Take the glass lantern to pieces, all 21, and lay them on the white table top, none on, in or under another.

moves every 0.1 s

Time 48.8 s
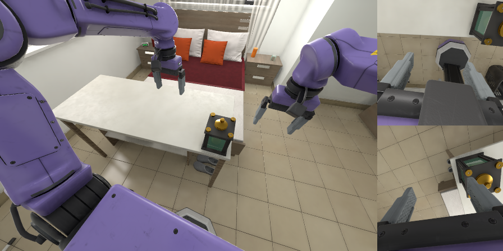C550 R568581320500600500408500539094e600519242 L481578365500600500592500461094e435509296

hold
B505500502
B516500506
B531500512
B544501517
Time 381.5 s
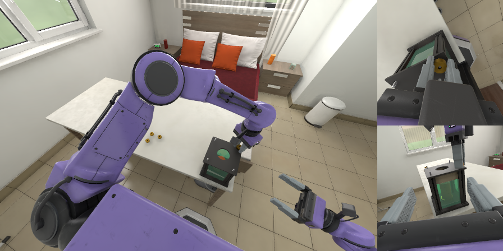C550 R580624283422496563563500578094e615591172 L557628325501600499545499411023e484533310

L499500500500446501500
L500500500500500500500
hold
hold
hold
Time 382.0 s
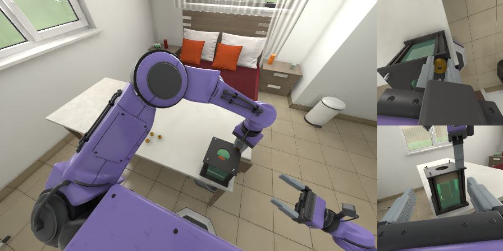C550 R580624283422497563563500578094e615591172 L557628325500600499563499423023e485531307

hold
L500500500500500500515
hold
hold
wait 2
Le492509514
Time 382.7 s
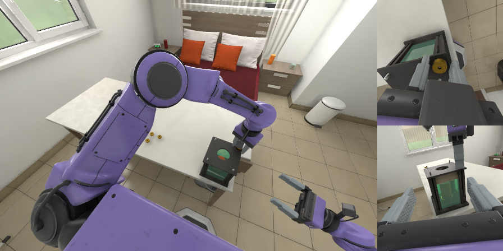C550 R580624283422496563563500578094e615591172 L557628325500600499563499423038e485531307

L500500499e485519527
Le481528535
Le481533534
Le482537531
Le484542528
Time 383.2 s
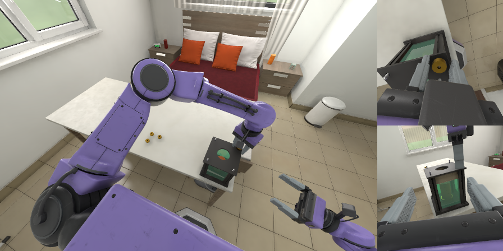C550 R580624283422497563563500578094e615591172 L557628324500600499563499423038e478543320

Le486545524
Le489548520
Le492548515
L499501501
Le499516503
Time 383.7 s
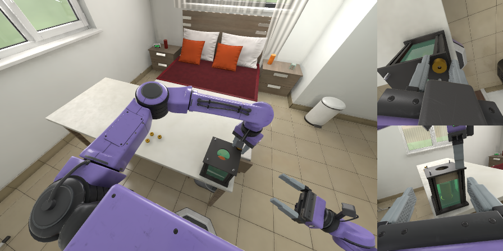C550 R580624283422497563563500578094e615591172 L557628325501600499563499423038e473563328

L500500500
hold
hold
hold
L500500500500511500500
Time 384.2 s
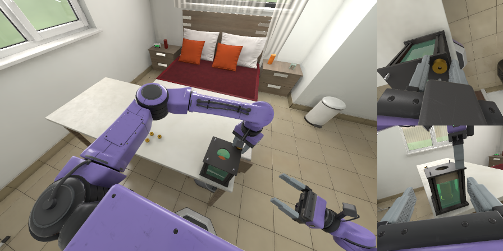C550 R580623283422497563563500578094e615591172 L557627325500600499563499422038e473563329

L500500500500535500500
L499500499500556500500
L499500499500568500500
L499500500500571500500
L500500501500572500500
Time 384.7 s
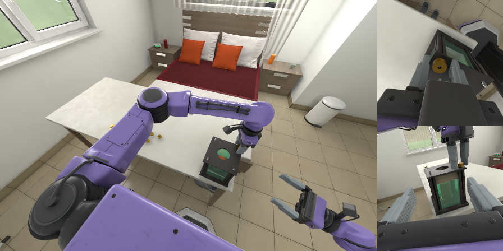C550 R580623283422497563563500578094e615591172 L556627324500600499489499401038e473567329

L500500500500571500500
L500500500500571500500
L500500500500572500500
L500500500500572500500
L500500500500572499500
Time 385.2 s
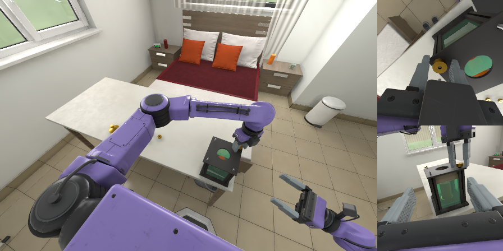C550 R580623283422497563563500578094e615591172 L556627324499600499403499478038e473573329

L500500500500571499500
L499500500501571500500
L499500500501571500500
L500500500500560500500
L500500500500537500500
